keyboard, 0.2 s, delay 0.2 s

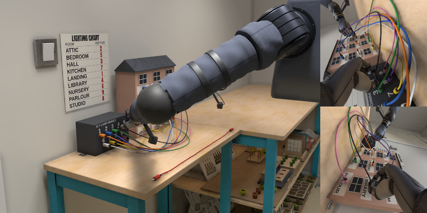R 59 294 1532, -81 41 42, -53 -21 -82, 5, tips 15 32 124, 16 61 125, 6 44 73, -10 40 65, -22 40 57. L -143 342 1232, -75 47 46, -52 0 -85, 5, tips 14 -33 124, 20 -61 126, 7 -45 63, -10 -43 56, -22 -41 51. Base. Camera 1199, 0 21 98, 100 1 0

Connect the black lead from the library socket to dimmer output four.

R> d1 f1 i1 j2 L> index -3 1 0 middle 0 1 5 ring 0 0 3 little -1 1 3
